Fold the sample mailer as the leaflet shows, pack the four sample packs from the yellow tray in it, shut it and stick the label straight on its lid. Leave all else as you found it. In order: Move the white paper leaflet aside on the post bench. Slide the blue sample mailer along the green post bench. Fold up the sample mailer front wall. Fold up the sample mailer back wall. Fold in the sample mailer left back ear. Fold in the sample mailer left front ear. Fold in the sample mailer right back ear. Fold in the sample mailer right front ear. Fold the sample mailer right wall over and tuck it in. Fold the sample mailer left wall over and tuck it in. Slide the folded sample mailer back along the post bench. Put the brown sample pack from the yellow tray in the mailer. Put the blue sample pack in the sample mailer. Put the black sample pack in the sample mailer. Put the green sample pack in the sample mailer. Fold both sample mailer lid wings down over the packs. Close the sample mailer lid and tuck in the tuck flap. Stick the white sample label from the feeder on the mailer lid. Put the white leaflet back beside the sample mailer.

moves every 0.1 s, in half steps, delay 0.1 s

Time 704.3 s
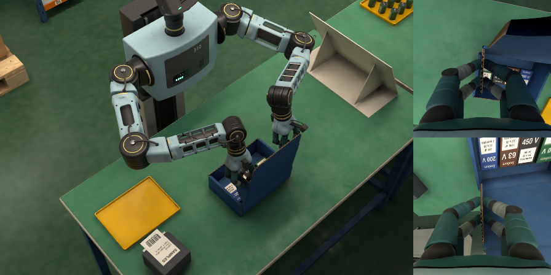C553 R523876492512597480583501556000t519493630i519506630m481507630r481494630e440832490 L564877529518598488437502422000t519506630i519494630m481493631r481506630e577837609

hold
R497498503497500497500 L498498504497500500500
R494498505496500495500 L497500508496502498500
R491500508492500494500 L492502512492502494500
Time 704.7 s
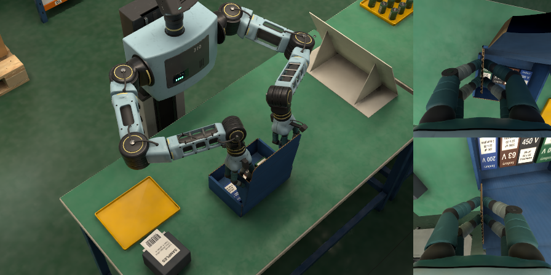C553 R523876492513597479583501556000t519493630i519506630m481507630r481494630e439832490 L563877529518597487437501423000t519506630i519494630m481493631r481506630e577838609

R488502510491500492500 L489502515491500492500
R486506515488500489500 L487504516488498489500
R485506516485500486500 L486506517487498488500
R483508517484502485500 L484508519484498485500
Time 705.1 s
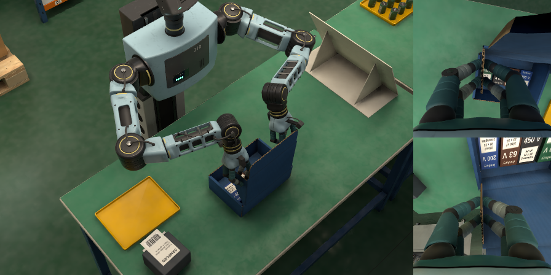C553 R521877494519594473583500557000t519493630i519506630m481507630r481494630e436833489 L562878531524595480436500423000t519506630i519494630m481493631r481506630e578838613

R483510517484502485500 L483510520483498486500
R482512518484502485500 L483512520481500484500
R483512520481500484500 L483512520483500486500
R483512520481500484500e479504500 L484514519483498483500
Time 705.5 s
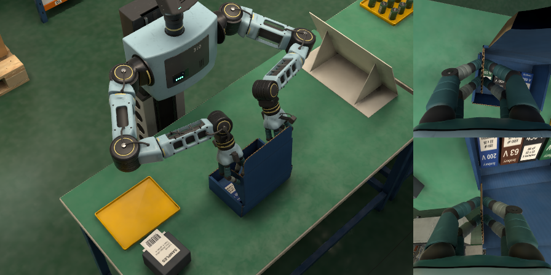C553 R519879497527589464582498556000t519493630i519506630m481507630r481495630e431835489 L559880534532590471436498423000t519507630i519494630m481493631r481506630e579840617

R483512520483502483500 L484514519481498484500
R482514518483502483500 L486516520481498484500
R482516518483502483500m500464471 L484518521483500486500
R483516517483500486500 L486516520483500486500
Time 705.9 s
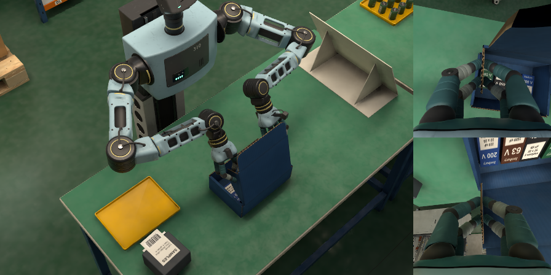C553 R516881500535582455582496557000t519494630i519506630m481507630r481495630e428836489 L557882537540583462436496423000t519507630i519494630m481493631r481506630e579842620

R486516515484500485500 L487516516484500485500
R488514513485500486500 L488516513485498486500
R489514512487502488500 L489514512487498488500
R489512512488502489500 L491512511487498490500
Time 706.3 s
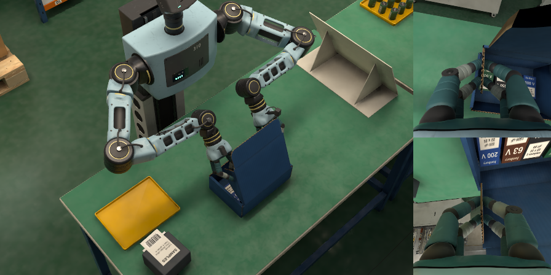C553 R514883502542574448582494557000t519494630i519506630m481507630r481494630e426839489 L555885539547576455436495424000t519507630i519494630m481493631r481506630e579844622

R492512509489502491500 L492510509488500492500
R494508508
hold
L498500501
